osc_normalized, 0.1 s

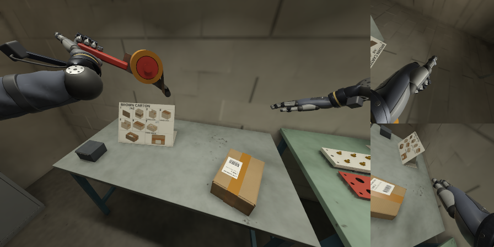R 582 -511 1130, 11 7 -99, 79 60 13, 29, tips 55 104 75, 27 143 97, 4 153 102, -18 145 98, -40 123 85. L 617 260 1465, 64 -14 75, -62 -68 40, 0, tips 65 -95 80, 22 -42 65, 5 -40 66, -11 -38 65, -28 -41 69. Base. Head -3 34. Camera 140 -5 1436, 83 -4 -56, -5 -100 0

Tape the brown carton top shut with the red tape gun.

[0.003, 0.001, 0.001, 0.000, 0.000, 0.000, 0.38, 0.000, 0.000, 0.000, 0.000, 0.000, 0.000, 0.000, 0.000, 0.000, 0.000, 0.000, 0.000, 0.000, 0.000, 0.000, -0.002, 0.004, 0.001, 0.000, 0.000, 0.000, 1.00, 0.000, 0.000, 0.000, 0.000, 0.000, 0.000, 0.000, 0.000, 0.000, 0.000, 0.000, 0.000, 0.000, 0.000, 0.000, -0.014, 0.000, -0.056, 0.000, 0.000]
